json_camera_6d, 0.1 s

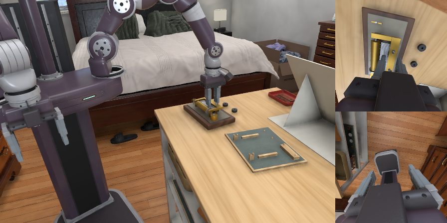R -308 87 589, 7 89 45, -81 31 -49, 94. L 193 -45 1027, 7 89 45, 92 -24 32, 30. Base. Camera 505, -7 -89 -45
{"right": {"position": [-0.308, 0.087, 0.589], "rotation": [0.578, 0.332, -0.745, -0.813, 0.314, -0.490], "gripper": 0.094}, "left": {"position": [0.193, -0.045, 1.027], "rotation": [-0.389, -0.393, 0.833, 0.918, -0.236, 0.318], "gripper": 0.030}, "base": [0.000, 0.000, 0.000]}

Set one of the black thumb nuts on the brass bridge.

{"right": {"position": [-0.308, 0.087, 0.589], "rotation": [0.578, 0.332, -0.746, -0.813, 0.314, -0.490], "gripper": 0.094}, "left": {"position": [0.193, -0.055, 1.021], "rotation": [-0.393, -0.393, 0.832, 0.917, -0.237, 0.322], "gripper": 0.030}, "base": [0.000, 0.000, 0.000]}
